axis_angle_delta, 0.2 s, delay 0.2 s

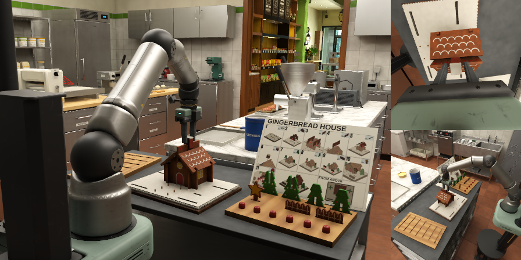R 658 133 197, 0 0 -100, 99 -11 0, 40. Base. Camera -562 -598 525, 85 49 -20, 50 -87 1

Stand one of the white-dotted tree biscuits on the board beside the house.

position: 0.4 -1.6 2.9
base: 0.0 0.0 0.0
